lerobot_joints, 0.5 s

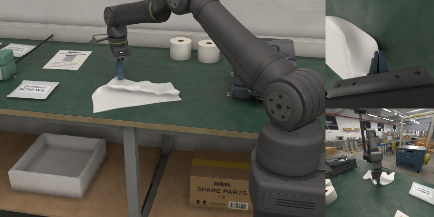R joints 40 70 37 2 76 -65, 597 -474 824, -2 6 -100, 42 -91 -6, 2. Camera 134 921 1468, 19 -86 -47, -98 -21 -1
{"j1.pos": 39.9, "j2.pos": 70.2, "j3.pos": 36.6, "j4.pos": 1.8, "j5.pos": 76.5, "j6.pos": -65.2, "grip.pos": 2}

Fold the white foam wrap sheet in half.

{"j1.pos": 36.8, "j2.pos": 57.9, "j3.pos": 49.2, "j4.pos": -1.9, "j5.pos": 70.7, "j6.pos": -51.2, "grip.pos": 4}
